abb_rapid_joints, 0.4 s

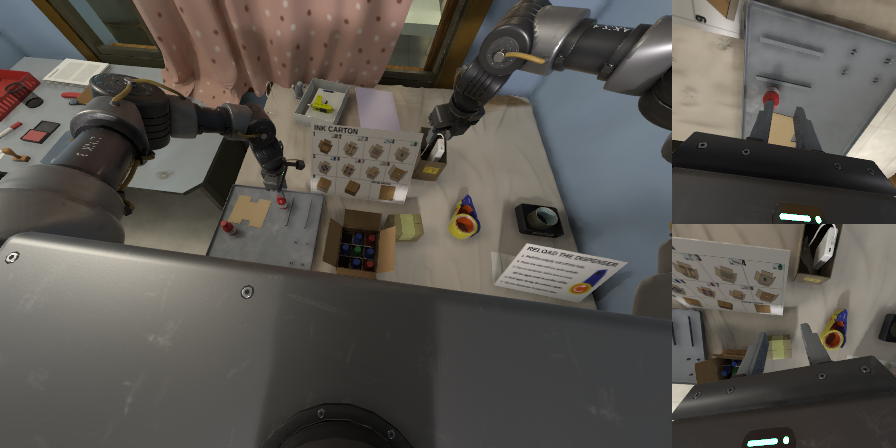R joints 97 25 -108 83 -68 -5 130, 644 -220 390, 26 0 -97, 31 -95 8, 46. L joints 76 28 -114 79 -58 -6 -129, 532 264 180, 0 0 -100, -100 1 0, 29. Torso joints 942. Base. Camera 110 9 875, 41 6 -91, 14 -99 0
T_ROB_R: MoveAbsJ [96.7,25.0,-107.8,82.9,-68.0,-4.8,129.5], vmax, fine, tool0;
T_ROB_R: g_MoveTo 46.1;
T_ROB_L: MoveAbsJ [76.1,28.1,-113.9,78.8,-57.8,-6.2,-128.8], vmax, fine, tool0;
T_ROB_L: g_MoveTo 28.6;
Set_torso [941.7];
Set_base [0.0,0.0,0.0];

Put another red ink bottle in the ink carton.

T_ROB_R: MoveAbsJ [96.8,25.1,-107.8,83.1,-68.1,-4.9,129.6], vmax, fine, tool0;
T_ROB_L: MoveAbsJ [71.8,26.7,-116.2,65.4,-52.2,-1.6,-138.2], vmax, fine, tool0;
Set_base [-0.1,0.0,0.0];
